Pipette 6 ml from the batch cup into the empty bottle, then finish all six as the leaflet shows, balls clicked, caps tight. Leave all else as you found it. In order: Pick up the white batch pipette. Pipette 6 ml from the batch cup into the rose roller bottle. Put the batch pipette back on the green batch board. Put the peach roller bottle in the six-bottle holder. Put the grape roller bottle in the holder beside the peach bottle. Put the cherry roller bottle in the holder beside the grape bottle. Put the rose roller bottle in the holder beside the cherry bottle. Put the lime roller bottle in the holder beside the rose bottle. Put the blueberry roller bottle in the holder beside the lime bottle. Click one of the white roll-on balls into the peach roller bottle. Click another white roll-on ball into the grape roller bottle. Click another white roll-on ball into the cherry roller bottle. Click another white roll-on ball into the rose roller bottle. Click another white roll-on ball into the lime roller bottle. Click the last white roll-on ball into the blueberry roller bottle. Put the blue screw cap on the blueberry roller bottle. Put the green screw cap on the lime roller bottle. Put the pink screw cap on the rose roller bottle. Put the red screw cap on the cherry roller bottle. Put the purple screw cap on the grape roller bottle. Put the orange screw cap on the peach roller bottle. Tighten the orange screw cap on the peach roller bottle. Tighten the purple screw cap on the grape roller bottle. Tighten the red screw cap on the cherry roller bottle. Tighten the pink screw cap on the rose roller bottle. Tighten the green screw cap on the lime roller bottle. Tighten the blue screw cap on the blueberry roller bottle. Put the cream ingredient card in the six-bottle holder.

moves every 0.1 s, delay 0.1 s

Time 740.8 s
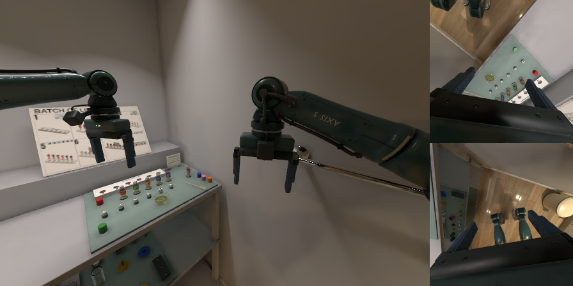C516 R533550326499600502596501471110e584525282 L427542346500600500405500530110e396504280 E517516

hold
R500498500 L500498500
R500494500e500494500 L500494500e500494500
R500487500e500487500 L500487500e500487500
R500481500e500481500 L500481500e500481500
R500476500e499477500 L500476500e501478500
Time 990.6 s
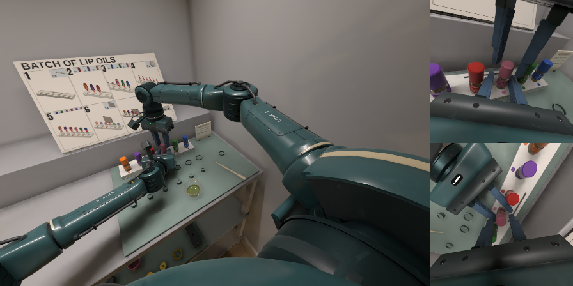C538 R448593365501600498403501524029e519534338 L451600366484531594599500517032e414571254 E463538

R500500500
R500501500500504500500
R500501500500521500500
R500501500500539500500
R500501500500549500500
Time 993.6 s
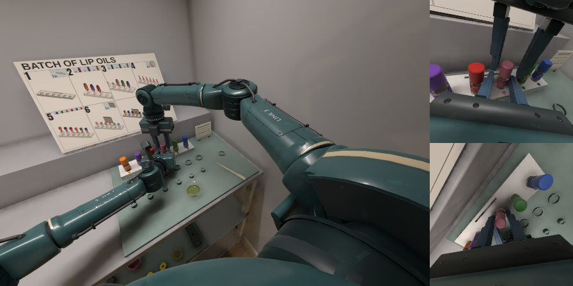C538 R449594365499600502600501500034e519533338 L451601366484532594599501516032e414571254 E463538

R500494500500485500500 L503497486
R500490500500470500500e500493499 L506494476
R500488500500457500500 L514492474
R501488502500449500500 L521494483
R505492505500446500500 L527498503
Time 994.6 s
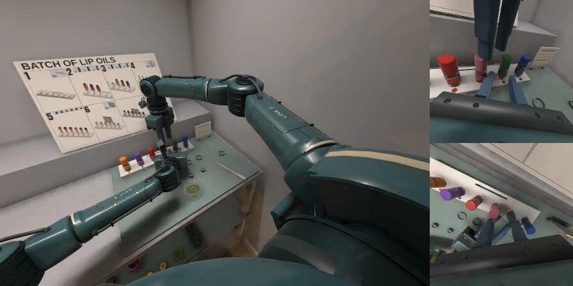C538 R453588369498600499519501598034e522531339 L462600368484532593599501517032e422571259 E463538

R511501508500444500500e510500502 L498503511
R510501506500444500500e509501502
R508506504500444500500e508505502
R506509503500447500500e505506502
R503512501500454500500e503506501
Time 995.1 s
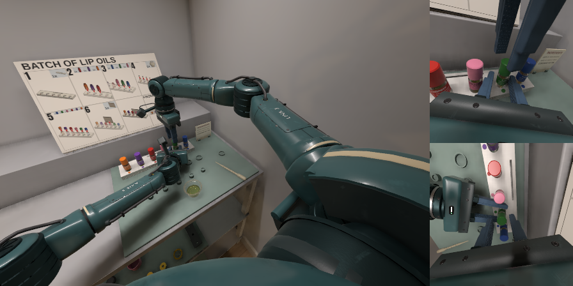C538 R458590372500600498427501569034e527533341 L461601373484532594599501517032e426571261 E463538

R501510500500465500479 L500499500500500500481
R500507500500480500500
L500500500
hold
hold
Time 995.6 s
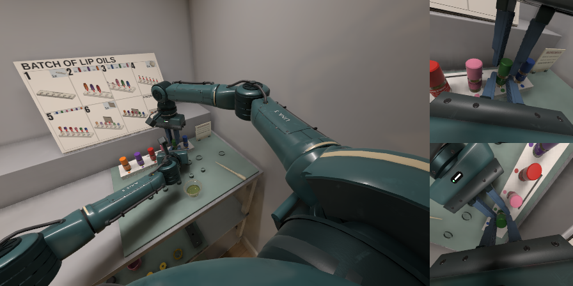C538 R458594372501600498403501523022e527535341 L462601373484532594599501516021e426571261 E463538

hold
R501500500500505500500
R501500500500522500500
R500500500500541500500
R500501500500550499500e499499499
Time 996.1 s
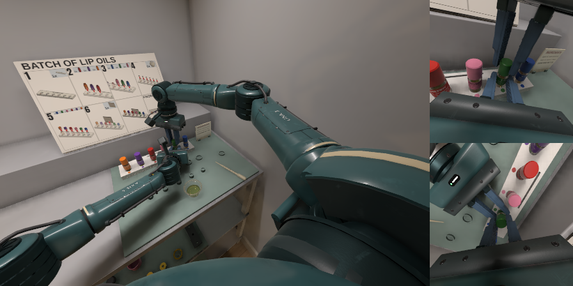C538 R458594372500600498406501535021e528535341 L462601373484531594599501516021e426571261 E463538

R501501500500551499500
R501501500500551500500 L499500500500500500500
R501501500500552500500e500496500
R501501500500552499500
R500500501500551499500
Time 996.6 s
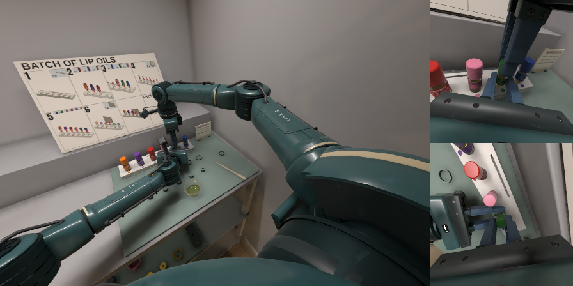C538 R458594372498600499471501596021e527534341 L462601373484531594599501516021e426571261 E463538

R500500501500551500500
R501500500500551500500e500497500
R501500500500551500500
R501500500500551499500
R500500500500551500500
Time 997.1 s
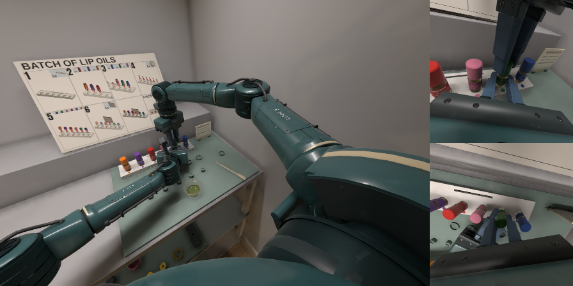C538 R459594373498600500559501581021e527533341 L462601373485531594599501516021e426571261 E463538

R500500500500552500500e498497500
R500501500500551500500
R500501501500548500500
R500501501500530500500
hold
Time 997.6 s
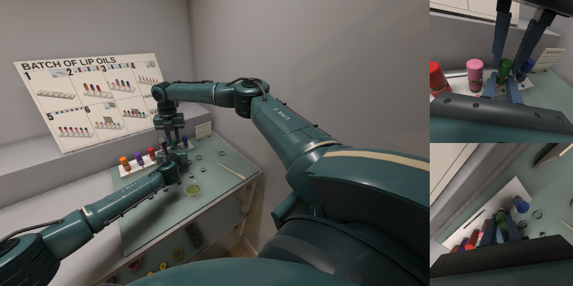C538 R459594372499600502600501504022e527533341 L461601373485531594599501516021e425571261 E463538

hold
R500501500500500500514 L500500500500499500514
R500501500500500500512 L500500500500499500511
hold
hold
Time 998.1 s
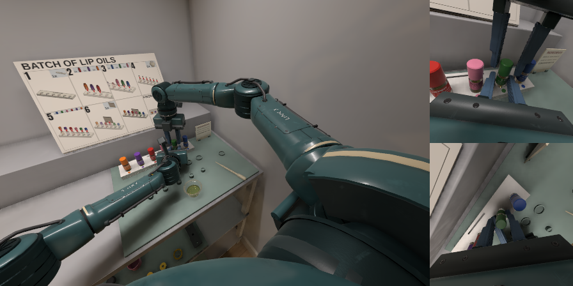C538 R459594373499600502600501495035e527533341 L461601373484531594599501517031e426571261 E463538

hold
R500496500500492500500 L501498492
R500491500500478500500e501493499 L502495478
R501487500500464500500 L508492473
R502487500500453500500 L518491477
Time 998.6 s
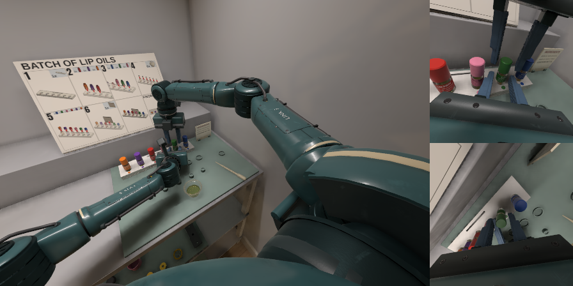C538 R459593372499600501600501508034e527532340 L462600369484531594599501517032e423571259 E463538

R505491503500448500500 L525494494
R508494506500445500500e506498501 L528499514
R511498507500445500500e507498502 L520503529
R511501507500445500500e508501502 L508507534
R511502507500445499500e506504502 L499508532
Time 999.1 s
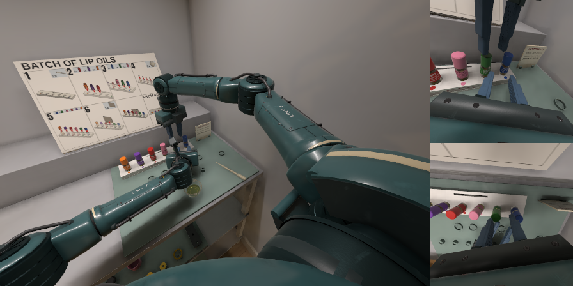C538 R462588375498600500553501585034e529531341 L473598369484531594599501517032e430571262 E463538

R510501507500445499500e507503501 L497506525
R511501507500445500500e507501502 L498503515
R511501507500445500500
R509503506500445500500
R506507504500445500500
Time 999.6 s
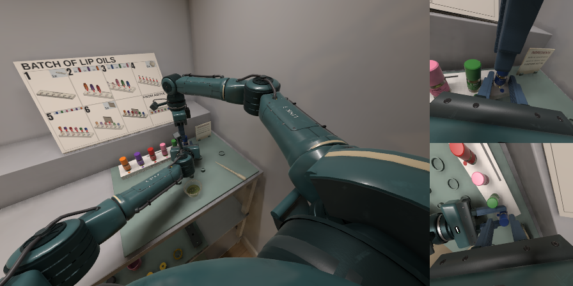C538 R467589378499600498458501591034e533532342 L472601380484531594599501517032e440569266 E463538

R503510502500450500500
R502512501500458500479e500504501 L500500500500500500481
R501509501500472500500
R500504501500488500500
hold
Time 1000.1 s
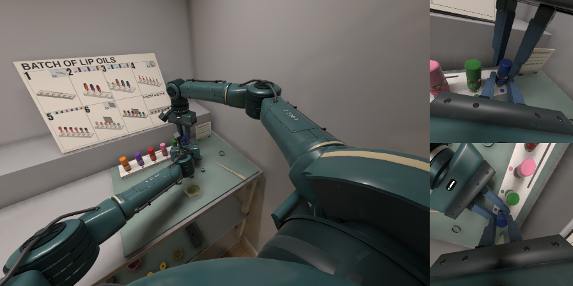C538 R469594379501600498406501533022e535535342 L472601380484531594599501517022e440570266 E463538

hold
R500501500500513500500
R500502500500533500500
R500502500500547500500
R500502501500551500500e499499500
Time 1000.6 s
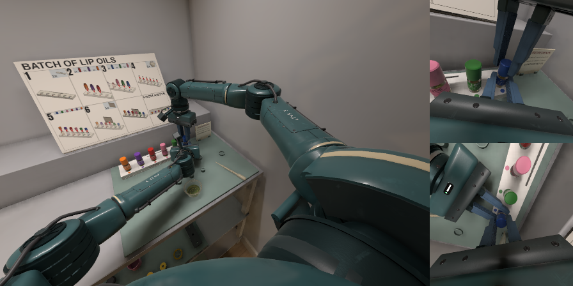C538 R469594379500600498413501550021e535535342 L472601380484531594599501517021e440570266 E463538

R500501501500552500500
R500501501501552500500
R500501501501552500500e500497500
R500501500500552500500
R499501500500552500500
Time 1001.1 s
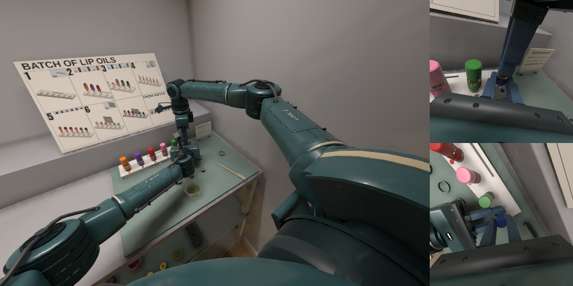C538 R469594379498600499488501599021e535534342 L472601380484531594599501517021e440570266 E463538

R500501500500551500500e497498501
R500501500500551500500
R500501501500551500500
R499501501500551499500
R499501501500551499500e496496499
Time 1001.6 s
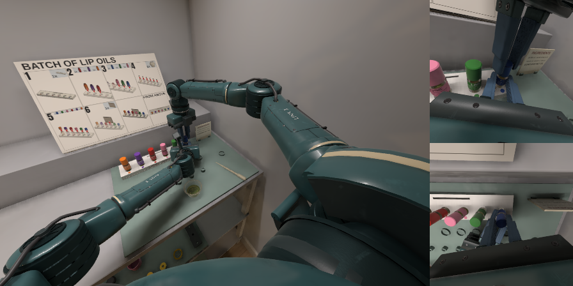C538 R469594380498600500572501569021e535534342 L472601380484531594599500517021e440570266 E463538

R499501501500551500500
R499501500500551500500
R499501499500540500500
R499501499500519500500
hold
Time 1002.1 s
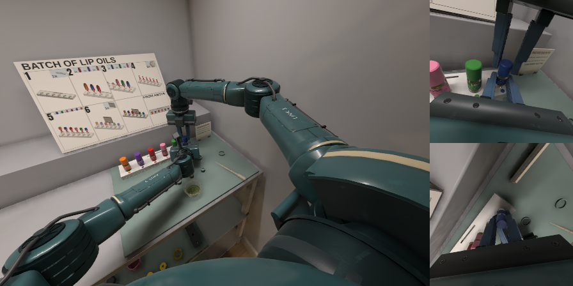C538 R470594380500600501600500490022e534533342 L472601380485531594599500516021e440570266 E463538

R499501500500501501500
hold
R499501500500500500514 L501500500500500500515
R499501499500500500512 L501500500500500500511
hold
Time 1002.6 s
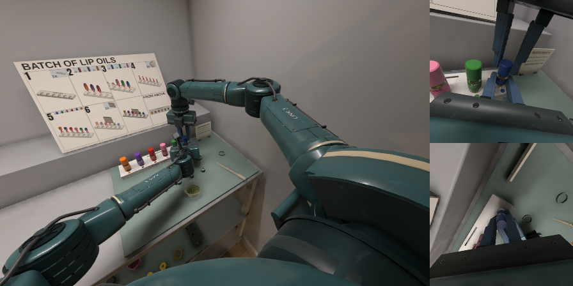C538 R470594380500600502599501486023e534533342 L472601380485531594599501516025e440570266 E463538

R500500500
R500499501500500500490
R500494500500504500500 L500498493
R500484499500510500500 L502495480
R507479506500517500500 L503491469
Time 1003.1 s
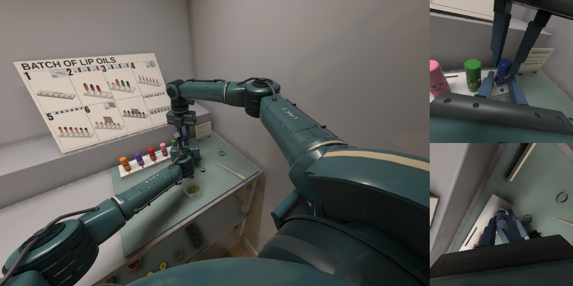C538 R470594379500600502599501484023e534533342 L473601379484531594599501516032e439570265 E463538

R518479518500523500500e508488499 L504489465
R527487529500526500500 L501487463
R530493535500526500500 L494483460
R529497535500525500500 L487479459
R528497534501526500500 L484478458
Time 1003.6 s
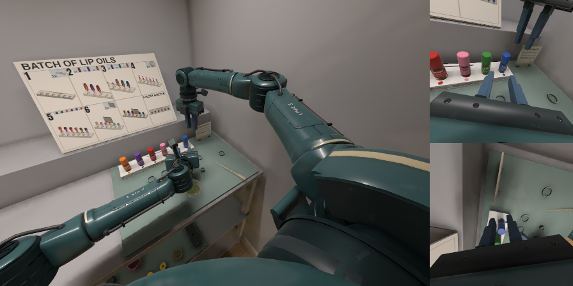C538 R479585390500600502585501447023e536529342 L473594360485531594599501516032e423572259 E463538

R522500526501523500500 L484478458
R514504517500519500500 L485477457
R506505510500513499500 L487479461
R502505505 L489485469
L493491481
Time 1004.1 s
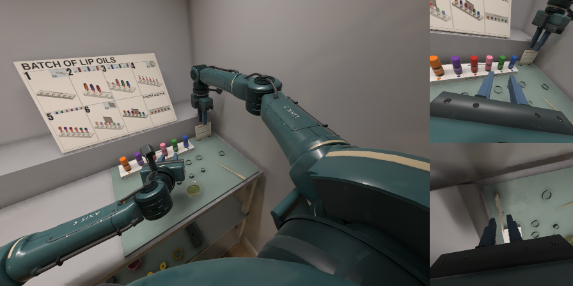C538 R489586401501600501559501419023e534532342 L466583338485531594599501516032e406569249 E463538

L496496492
hold
hold
hold
R500501500
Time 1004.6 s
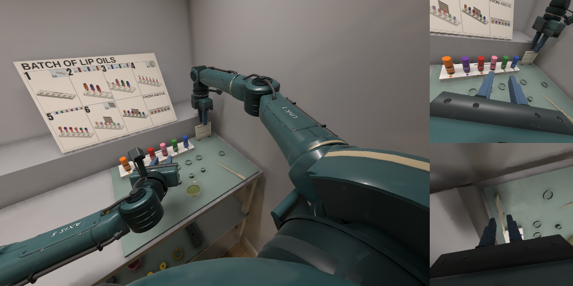C538 R489586402501600502558501419023e533532342 L464581333484531594599501516032e403569246 E463538

R499508501500501501500
R499515502
R500517501
R500514500
R501508500
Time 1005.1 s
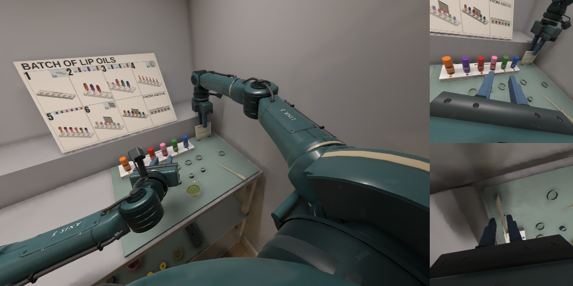C538 R489591402500600502558501418023e533535342 L464581334484531594599501516032e403569246 E463538

hold
R500501500
R500500500500500500476
hold
hold
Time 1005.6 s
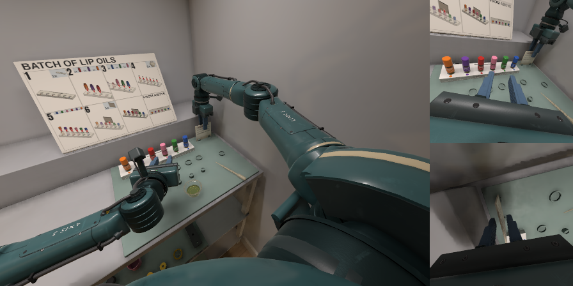C538 R489594402500600502558501418022e533536342 L464581334484531594599501516032e403569247 E463538

hold
hold
hold
R499498500
R499489501
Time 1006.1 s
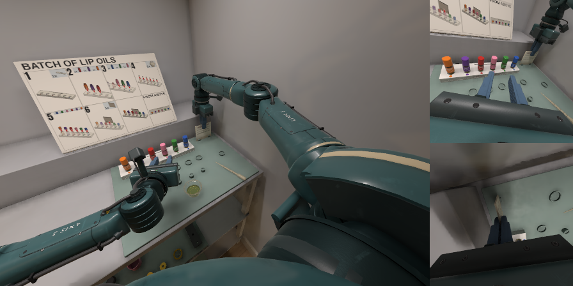C538 R489593402500600502558501418002e533536342 L464581334484531594599501516032e403569247 E463538

R498480500
R491477495e498485498
R483481487500500501500
R471488479499500501500
R463496474498500502500
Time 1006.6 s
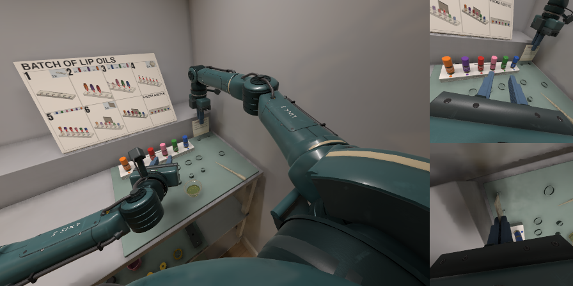C538 R485585400500600502558502418002e532531342 L464581334484531594599501516032e403569247 E463538

R459500472498500503500
R461501472498500503500
R461500472498500503500
R460501473498500502500e479498493
R459501472498500502500
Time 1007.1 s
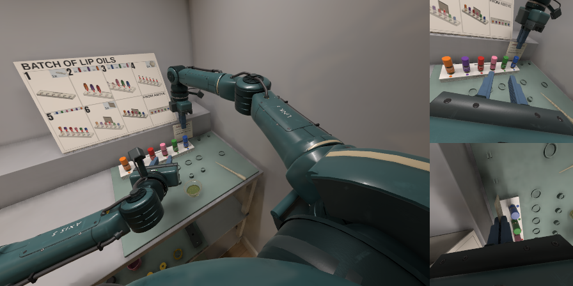C538 R465584386496600499557501418002e526531340 L464581334484531594599501516032e403569247 E463538

R460501473498500503500
R462500474498500503500
R465500476498500502500
R473501481499500502500
R482503486
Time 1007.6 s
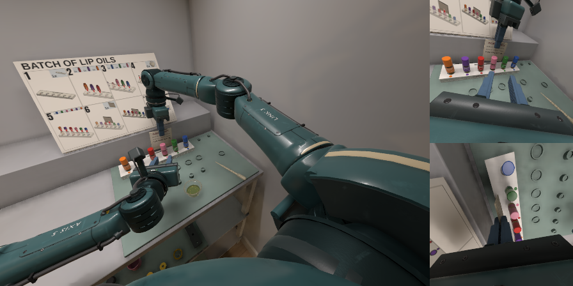C538 R445584372492600495557501418002e513531336 L464581334484531594599501516032e403568247 E463538

R492504493 L501500500
R496503497
R499502500
hold
hold
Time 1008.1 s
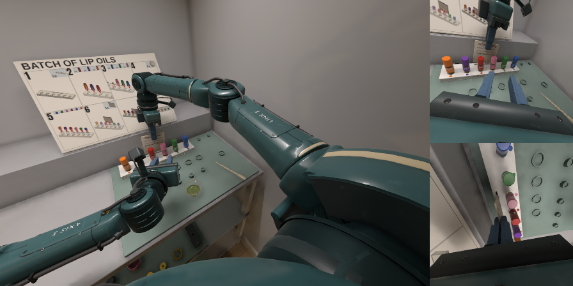C538 R440586368491599495557501418002e510532334 L464581334484531594599501516032e404568247 E463538

hold
R500502501
R499504501
R499505501
R500504500
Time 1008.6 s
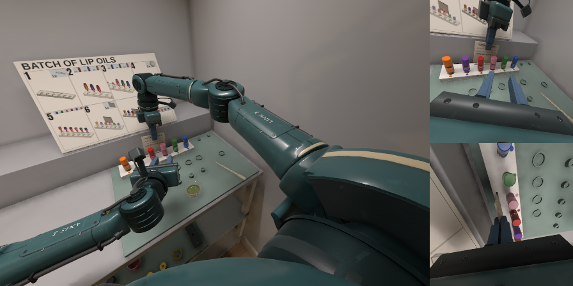C538 R440587369491599495557501418002e510533334 L464581333484531594599501516032e404569247 E463538

R500502501
R499501502
R498500502
R498500502
R498500503
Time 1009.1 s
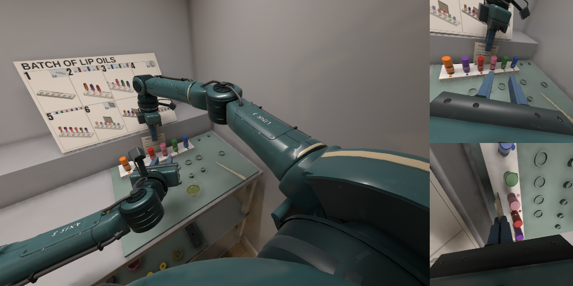C538 R440588369491599495557501418002e508533334 L464581334484531594599501516032e404569247 E463538

hold
R500500501
R502501501
R503502500
R503503500
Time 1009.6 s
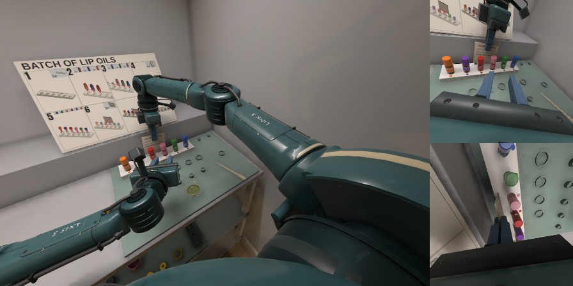C538 R440588370491599495557501418002e508534333 L464581334484531594599501516032e404569247 E463538

R503503500
R503504500
R501504500
R499504500500500498500
R498505500502500496500
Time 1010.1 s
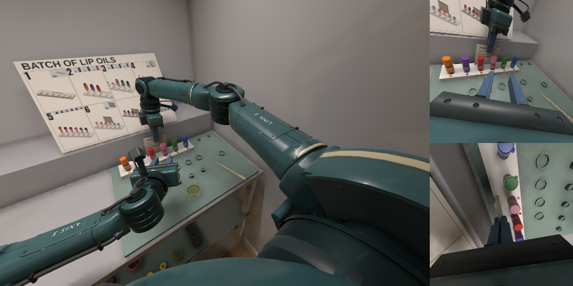C538 R441590370490599495557502418002e510534335 L464581334484531594599501516032e403569247 E463538

R497505499504500495500
R497505498505500494500
R497504497504500494500
R497503498503500496500
hold
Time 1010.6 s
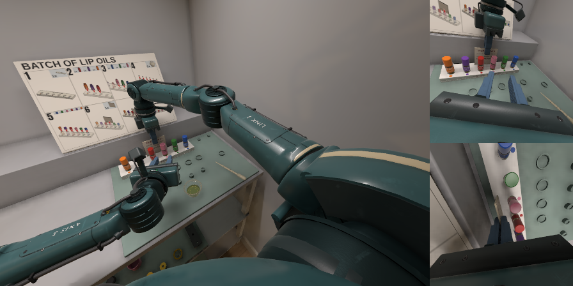C538 R439592369499600501558501418002e504535331 L464581334484531594599501516032e404569247 E463538

hold
hold
R500501500500500500514
R500501500500500500512
hold
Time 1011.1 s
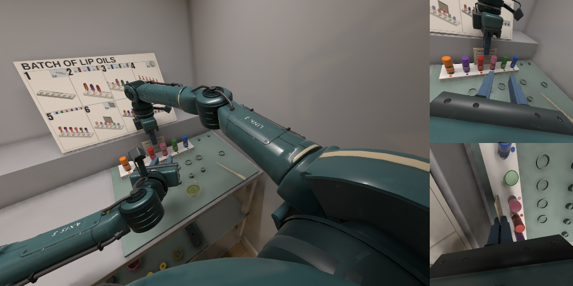C538 R439592369500600502558501418005e503535331 L464581334484531594599501516032e403569247 E463538

hold
R501493500500500500510e499492500
R501481500
R503470498500500500500
R508466493
